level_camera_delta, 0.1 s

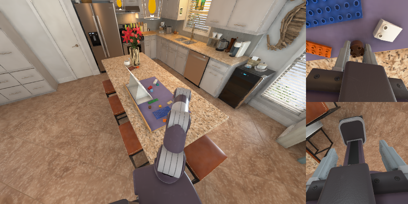R 405 523 -101, 0 100 0, 24 0 -97, 94. L 213 784 605, -1 100 -1, 99 1 12, 31. Base. Head 76 45. Camera 1743, 0 71 71, 100 0 0

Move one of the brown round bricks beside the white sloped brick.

R499500500 L501507499500500499490 B500500500
